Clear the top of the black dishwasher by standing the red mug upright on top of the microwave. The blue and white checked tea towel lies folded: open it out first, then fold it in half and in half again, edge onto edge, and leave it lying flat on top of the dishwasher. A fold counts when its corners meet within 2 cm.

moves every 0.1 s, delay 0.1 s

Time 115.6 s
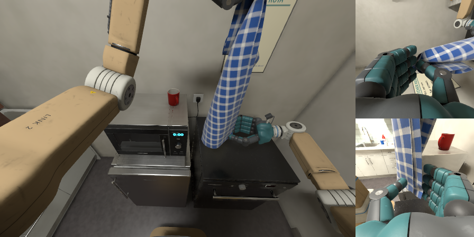C543 R570623359404522517517500598040t500466680i543532683m514532683r486532683l457532683e611599266 L543486362598522505478597512000t500516680i543495684m514495684r486495684l457495684e451540322 E502542

Rt500505500i500496500m500496500r500496500l500496500
Rt500505500i500496500m500496500r500496500l500496500
Rt500505500i500496500m500496500r500496500l500496500
Rt500505500i500496500m500496500r500496500l500496500
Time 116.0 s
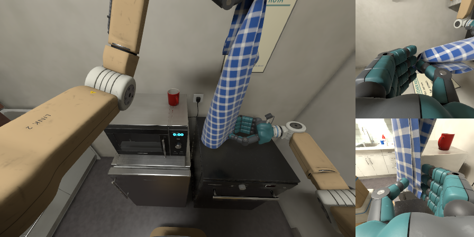C543 R570623359404522517517500598030t500471680i543527683m514527683r486527683l457527683e611599266 L543486362598522505478597512000t500516680i543495684m514495684r486495684l457495684e451540322 E502542

Rt500505500i500496500m500496500r500496500l500496500
Rt500505500i500496500m500496500r500496500l500496500
Rt500505500i500496500m500496500r500496500l500496500
Rt500505500i500496500m500496500r500496500l500496500
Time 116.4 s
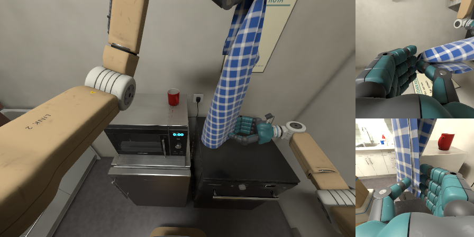C543 R570623359404522517517500598021t500476680i543523683m514523683r486523683l457523683e611599266 L543486362598522505478597512000t500516680i543495684m514495684r486495684l457495684e451540322 E502542

Rt500505500i500496500m500496500r500496500l500496500
Rt500505500i500496500m500496500r500496500l500496500
Rt500505500i500496500m500496500r500496500l500496500
Rt500505500i500496500m500496500r500496500l500496500
